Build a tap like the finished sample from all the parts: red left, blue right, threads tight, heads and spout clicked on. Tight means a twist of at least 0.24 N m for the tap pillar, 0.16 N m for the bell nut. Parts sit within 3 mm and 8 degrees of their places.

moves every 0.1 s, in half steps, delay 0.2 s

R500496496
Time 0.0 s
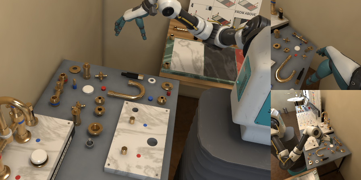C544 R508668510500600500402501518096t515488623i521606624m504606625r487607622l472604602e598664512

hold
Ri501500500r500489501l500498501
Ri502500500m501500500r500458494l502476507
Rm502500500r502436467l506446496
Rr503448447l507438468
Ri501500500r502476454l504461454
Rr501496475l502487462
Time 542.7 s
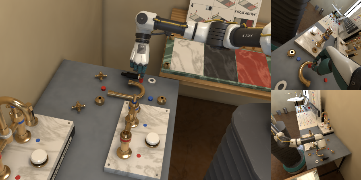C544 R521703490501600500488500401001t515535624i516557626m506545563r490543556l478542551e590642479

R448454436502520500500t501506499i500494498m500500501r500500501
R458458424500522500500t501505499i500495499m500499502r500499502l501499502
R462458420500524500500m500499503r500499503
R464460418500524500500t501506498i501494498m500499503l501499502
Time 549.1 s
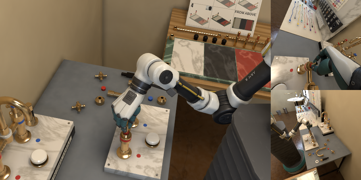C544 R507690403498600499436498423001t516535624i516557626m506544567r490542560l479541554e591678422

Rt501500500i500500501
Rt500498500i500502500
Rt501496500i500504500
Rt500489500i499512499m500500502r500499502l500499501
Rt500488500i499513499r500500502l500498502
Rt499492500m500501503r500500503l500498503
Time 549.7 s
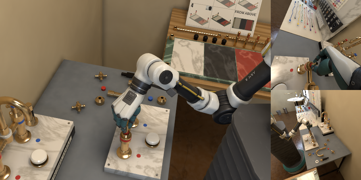C544 R507690403498600499436498423004t516533624i516559626m506544568r490542560l479541554e591678422

Rt499497500i499504500m500500502r500500503
Rm500500502
Rm500500502r500500502l500500502
R502496498i500499500m500500502r500500502
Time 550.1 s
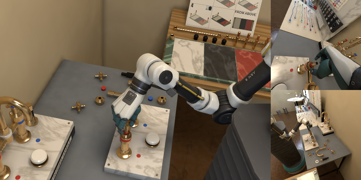C544 R507690403498600499436498423020t515522624i515571625m506544570r490542562l479539556e591678422

R502492496m500500502
R502482496m500500502r500499501l500501501
R500470498r500499501
R498462502
R494460504
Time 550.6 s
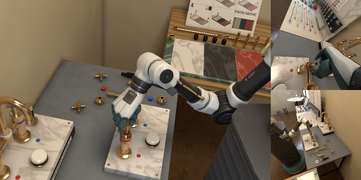C544 R508688403498600499436498423021t515522624i515571625m507544573r490541565l478539559e591678422

R484466510500506498500
R470476520502512496500
R460484526504516494500
R458492530502518496500
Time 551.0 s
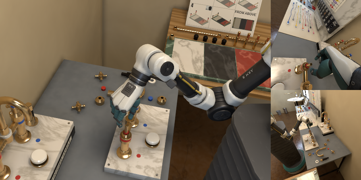C544 R505682405498600499434498425021t515522624i515571625m507544574r490540566l478539559e587677424

R470496524502514500500
R486498512
hold
R502496496500500500500
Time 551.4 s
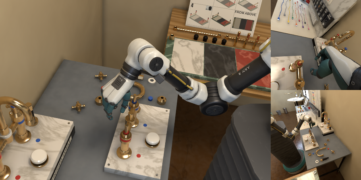C544 R498681411501600500427501432021t515522624i515571625m507544574r490540566l478539559e581674427

hold
hold
Rt500497501i501505501m499500505
Rt500486502i502515502m499505523
Rt500475501i504526501m497528544
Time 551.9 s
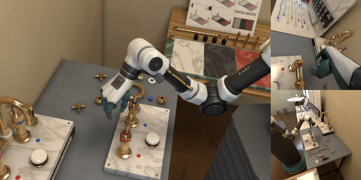C544 R498681411501600500427501432021t515522624i515571625m507544574r490540566l478539559e580673427

Rt500472498i506525499m499551545
Rt500478497i506518497m499551528
Ri505510497m503538508
Rm502519500
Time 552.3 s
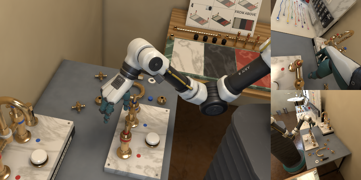C544 R498681411501600500427501432066t515500626i519596627m503567617r490540566l478539559e580673427

hold
hold
hold
hold
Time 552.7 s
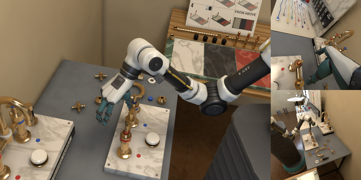C544 R498681411501600500427501432096t515488623i523602626m506605625r490540566l478539559e580673427

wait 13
Rt500502501i500501500m500499500
R496500506500502500500t500516501i500490500m500488500
R490502518500506500500
R478508536500510500500t501513501i500490500m500488500
R468514554500514500500i501491499m500488500
R456518568500518502500t500509499i500493500m500494501
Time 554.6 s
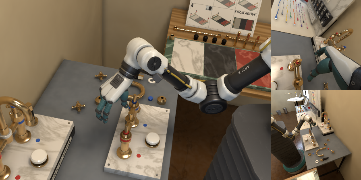C544 R497681412501600500425501433082t514498624i523593626m506597625r490540566l478539559e580673429

R452522576500522502500t500511497i500514499m500513500r500500499
R458528582500524500500t500497499i500510501m500497500r500499500
R468534584500524500500t500500499i500499499m500496499r500500501
R476540584502524502500t500498500m500490499r500500501
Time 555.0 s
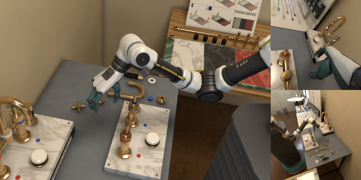C544 R488686427501600500417501444068t515512624i524595626m506595626r490540566l478539559e578669438

R482544584502524502500i500491499m500495499
R484546586502522502500t500503500i500502500m500498500
R484546584500522502500t500507500i500501501m500496500r500500498l501500499
R484548582500522500500t500501500i500498500m501500500r500500499l501500500
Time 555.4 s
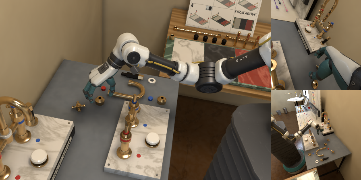C544 R482695444501600500409501458062t515510624i524587625m506585625r490540566l478539559e579666446

R484550578502522500500t500504500i500494500m500498500r500500499l500500499
R488552576502522500500t500497500i500498499r500500501l500500501
R494558570502522502500t500498500i500501500m500499500
R500562560502518502500t500497500i500498500
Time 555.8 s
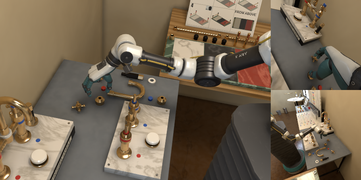C544 R479705461501600500404501472056t515514624i524585626m506584625r490540565l479539559e578663451

R504560546502512502500
R504548526
R504532508t500499500
R502514498
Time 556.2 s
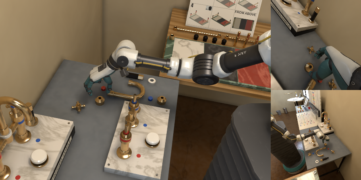C544 R478718472501600500401501483057t515511624i524584625m506583625r490540566l479539560e577662452

R502502496
hold
hold
hold
hold
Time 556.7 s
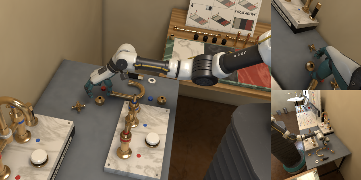C544 R478721473500600500401501483057t515511624i524583625m506583625r490540566l479539560e576662451

hold
R502500498t500503500i500499500m500499500r500500499
R502504500t500508500i500496500m500496500r500500497l500500498
R500512502t500503500i500499500m500499500r500500499l500499500
R498518502t500498500r500500501l500500501
R500526500i500501500l500500501
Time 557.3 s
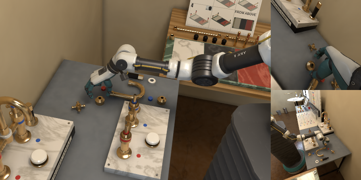C544 R479722473501600500401501483051t515515624i523581626m506581625r490540565l479539559e576662451

R502530500t500497500
R502528498
R502522496
R504514496
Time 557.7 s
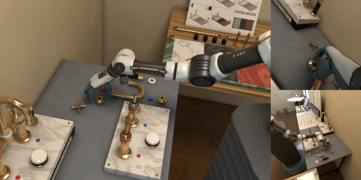C544 R478728474501600500401501483055t515512624i524582625m506582625r490540566l479539560e573661449

R504506498
hold
hold
hold
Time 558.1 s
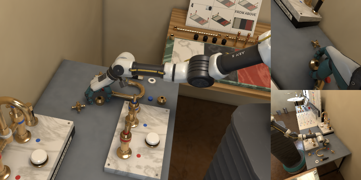C544 R478731473500600500401500483055t515512624i524582625m506582625r490540566l479539560e571661448

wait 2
Rt500505500i500495500m500495500
hold
Rt500505500
Rt500504500i500495500m500495500
Rt500504500i500495500m500495500
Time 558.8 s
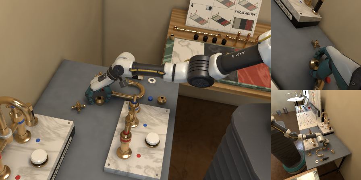C544 R478731473500600500401500483048t515515624i524579626m506578625r490540566l479539560e571660448

Rt500504500i500495500m500495500
Rt500504500i500494500m500495500
Rt500504500i500494500m500495500
Rt500499500i500494500m500501500
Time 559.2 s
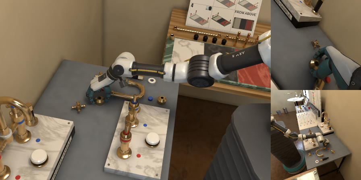C544 R478731474500600500401500483040t515519624i524575626m506572625r490540566l479539560e571660448

R502494498t500499500i500494500m500501500
R504492500t500504499i500497499m500498499
Rt501513498i499496499m500494499r500500498l500500498
Rt501517497i499495498m500492498r500500497l501500497
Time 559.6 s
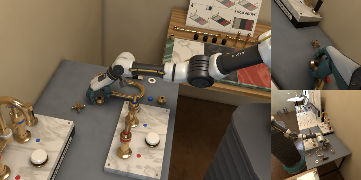C544 R478731473500600500401500483038t515518625i524570626m506572625r490540566l479539560e571660448

Rt501512498i499496499m500495499
Rt501512498i499494499m500493498r500500497l501501497
Rr500500497
Rl500500498
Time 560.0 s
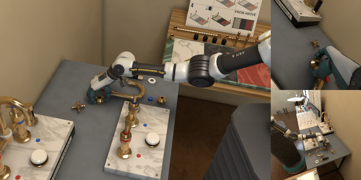C544 R478731474501600500401501483035t515521624i524570625m506571625r490540563l479539557e572661448

Rr500500497l500500498
hold
Rr500501497l500501498
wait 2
Rt500513498r500501498l500501498
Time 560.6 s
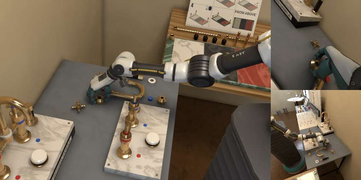C544 R478731474501600500401501483035t516520624i524569626m506570625r490540559l479540553e572661448

hold
hold
Rr499501499
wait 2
R504486498
R504474498
R504456496500496500500
R506444490500488500500
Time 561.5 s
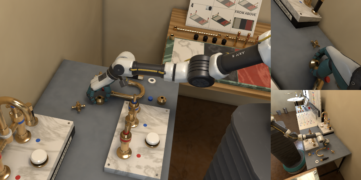C544 R478730474500600500401501483034t515521625i524569626m506570625r490542556l478542551e572661448

R510438484500478500500
R518440480500470500500t500513497r500501500
R520442476498466500500t500515496m500492497
R522442476498464498500t501517496i499493498m499491497
